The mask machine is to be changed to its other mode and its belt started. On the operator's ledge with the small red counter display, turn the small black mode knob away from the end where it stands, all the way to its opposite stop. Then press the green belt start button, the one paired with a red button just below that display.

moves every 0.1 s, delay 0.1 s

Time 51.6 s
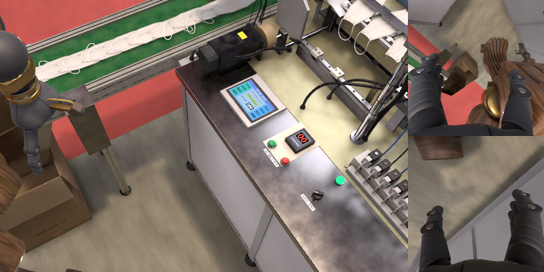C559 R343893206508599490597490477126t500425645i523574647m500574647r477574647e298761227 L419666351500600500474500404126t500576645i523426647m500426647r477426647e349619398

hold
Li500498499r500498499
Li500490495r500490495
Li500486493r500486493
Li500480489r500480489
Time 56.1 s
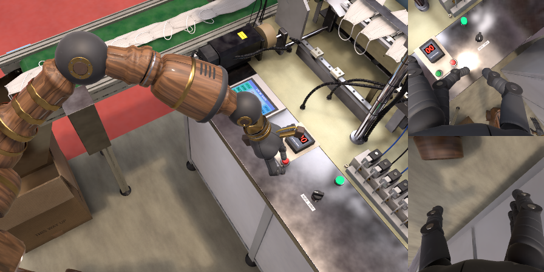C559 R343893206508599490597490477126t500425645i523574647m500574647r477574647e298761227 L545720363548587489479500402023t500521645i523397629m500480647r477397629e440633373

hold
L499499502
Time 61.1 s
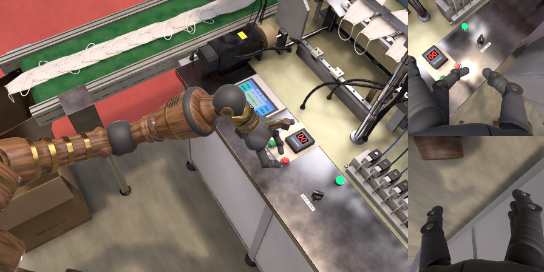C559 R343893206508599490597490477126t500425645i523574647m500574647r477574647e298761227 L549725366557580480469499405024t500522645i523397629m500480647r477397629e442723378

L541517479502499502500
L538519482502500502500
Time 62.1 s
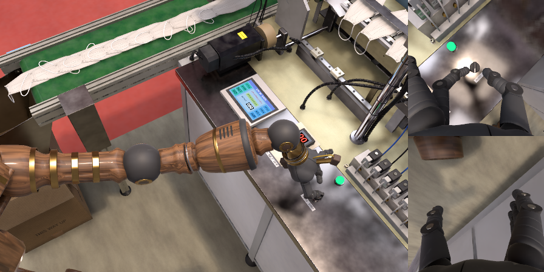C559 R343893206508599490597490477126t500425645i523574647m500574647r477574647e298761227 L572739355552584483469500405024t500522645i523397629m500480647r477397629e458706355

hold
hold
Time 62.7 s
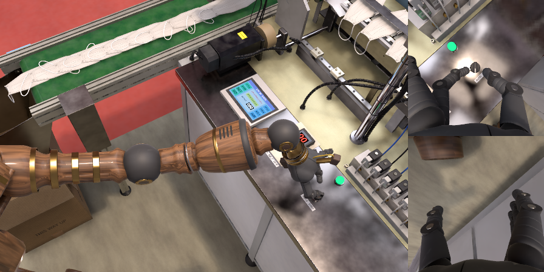C559 R343893206508599490597490477126t500425645i523574647m500574647r477574647e298761227 L572739355552584483469500405024t500522645i523397629m500480647r477397629e458707355

L499507500
L499511500
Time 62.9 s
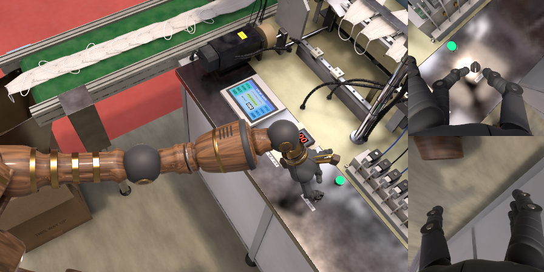C559 R343893206508599490597490477126t500425645i523574647m500574647r477574647e298761227 L571741355552584483469500405024t500522645i523397629m500480647r477397629e457708356

L499513499
L499513499
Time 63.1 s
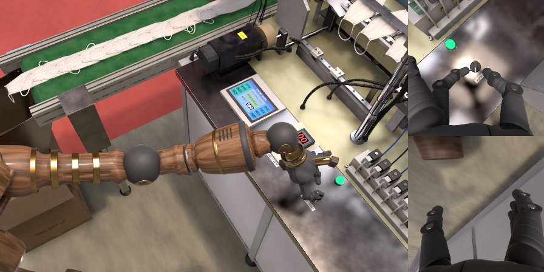C559 R343893206508599490597490477126t500425645i523574647m500574647r477574647e298761227 L571743355552584483469500405024t500522645i523397629m500480647r477397629e457708356

L499512499
L499510499
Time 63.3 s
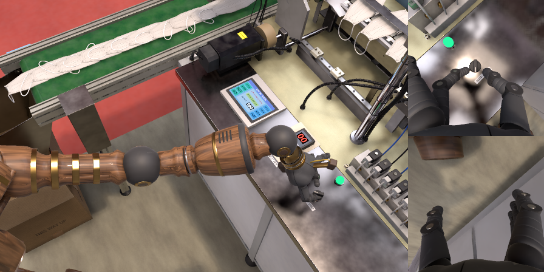C559 R343893206508599490597490477126t500425645i523574647m500574647r477574647e298761227 L571746355552584483469500405024t500522645i523397629m500480647r477397629e457710356

L499505499
L499501497
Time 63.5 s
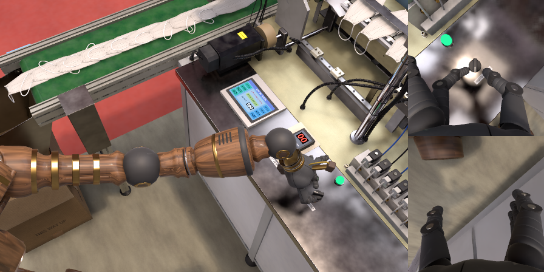C559 R343893206508599490597490477126t500425645i523574647m500574647r477574647e298761227 L571748355552584483469500405024t500522645i523397629m500480647r477397629e456711356

L498500496
L497500497
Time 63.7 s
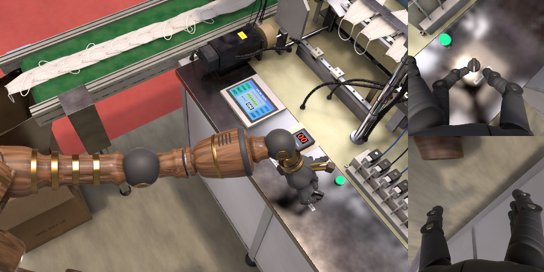C559 R343893207508599490597490477126t500425645i523574647m500574647r477574647e298761227 L571748354552584483469500405024t500522645i523397629m500480647r477397629e456712355

L497500498
L497500497
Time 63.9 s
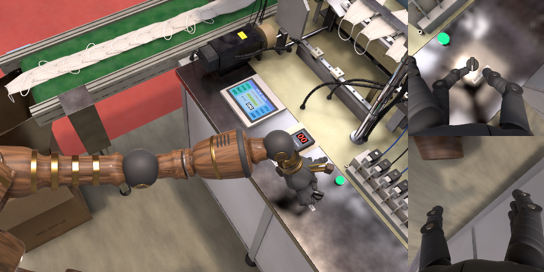C559 R343893207508599490597490477126t500425645i523574647m500574647r477574647e298761227 L570748353552584483469500405024t500522645i523397629m500480647r477397629e455713355

L496499496
L496499496
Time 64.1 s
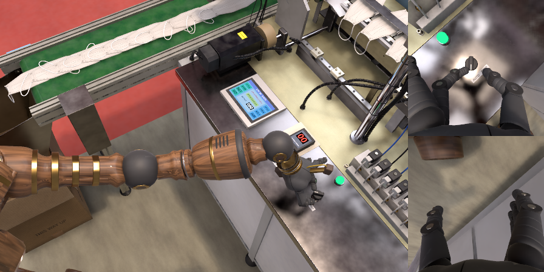C559 R343893207508599490597490477126t500425645i523574647m500574647r477574647e298761227 L569748353552584483469500405026t500522645i523397629m500478647r477397629e455714356

L497499495m500503499
L498499494m500505498
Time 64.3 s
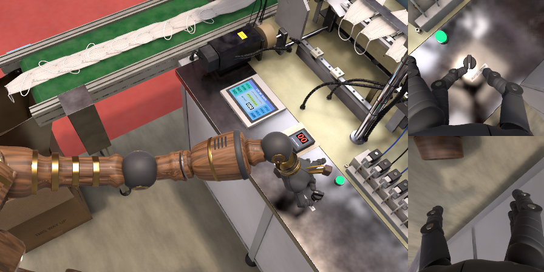C559 R343893206508599490597490477126t500425645i523574647m500574647r477574647e298761227 L568748352552584483469500405029t500522645i523397629m500475648r477397629e454716356

L499500493m500507498
L500500493m500509498
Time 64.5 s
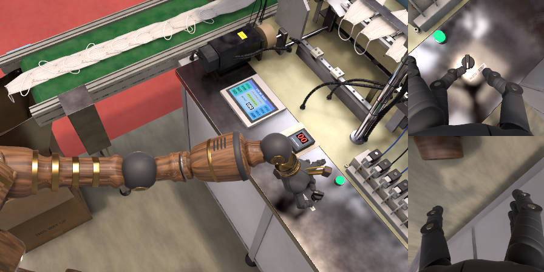C559 R343893207508599490597490477126t500425645i523574647m500574647r477574647e298761227 L568748351552584483469500405031t500522645i523397629m500474648r477397629e454717355

L501499493m500510498
L502499494m500509498
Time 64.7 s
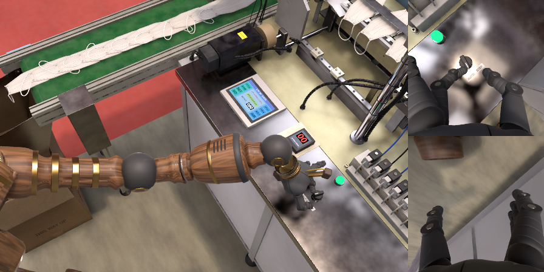C559 R343893206508599490597490477126t500425645i523574647m500574647r477574647e298761227 L568748350552584483469500405028t500522645i523397629m500476647r477397629e454717355

L503499494500500500500m500509498
Lm500510497
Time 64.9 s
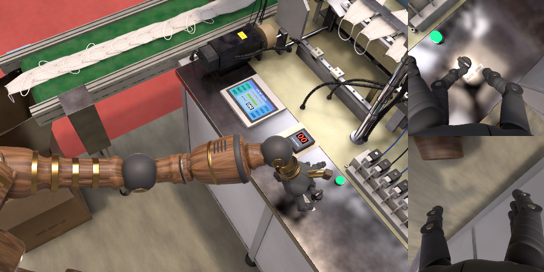C559 R343893207508599490597490477126t500425645i523574647m500574647r477574647e298761227 L568748349552584484469500405027t500522645i523397629m500477647r477397629e454717354

L503499496
L503500497
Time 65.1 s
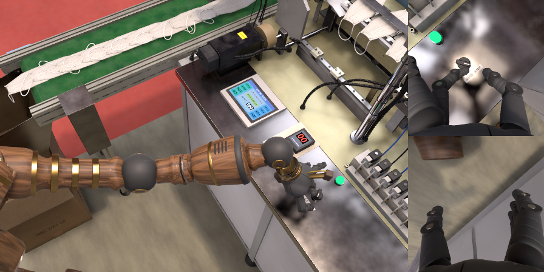C559 R343893206508599490597490477126t500425645i523574647m500574647r477574647e298761227 L569748349552584484470500405023t500522645i523397629m500481646r477397629e455716354

hold
Lm500500501
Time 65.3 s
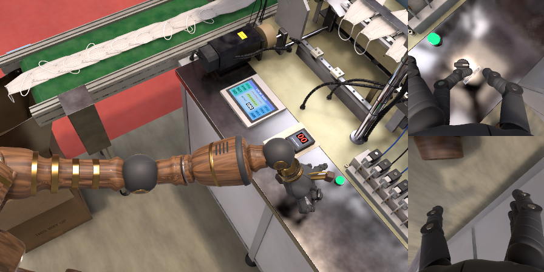C559 R343893206508599490597490477126t500425645i523574647m500574647r477574647e298761227 L569748348552584484469500405018t500522645i523397629m500486644r477397629e455715353

Lm500498501
L499499500m500496502
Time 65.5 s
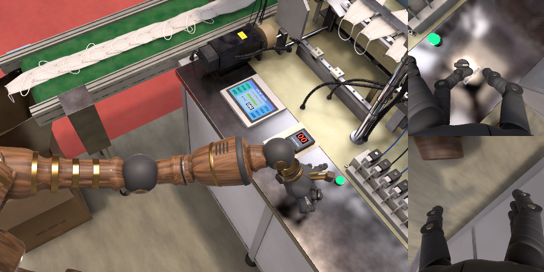C559 R343893206508599490597490477126t500425645i523574647m500574647r477574647e298761227 L569748348552584483469500405017t500522645i523397629m500487645r477397629e455715353

L497496501m500495502
L494492503m500494502
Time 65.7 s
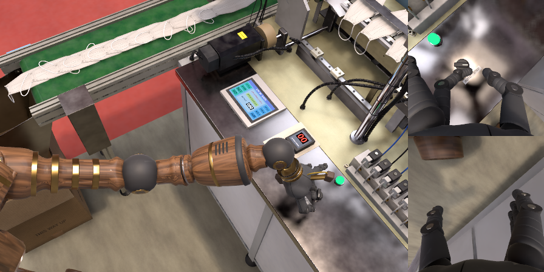C559 R343893206508599490597490477126t500425645i523574647m500574647r477574647e298761227 L569748348552584483469500405020t500522645i523397629m500484646r477397629e455716354

L493488504
L493484506
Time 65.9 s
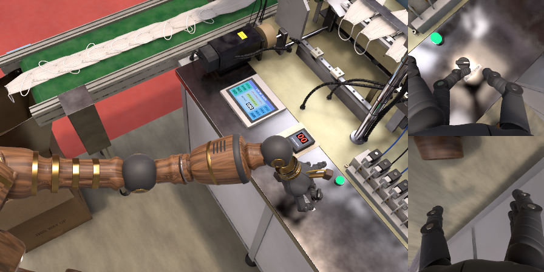C559 R343893206508599490597490477126t500425645i523574647m500574647r477574647e298761227 L567745349552584484469500405023t500522645i523397629m500481647r477397629e454717355

L489479516499497502500m500499500
L484478528498495503500t500504500m500496500
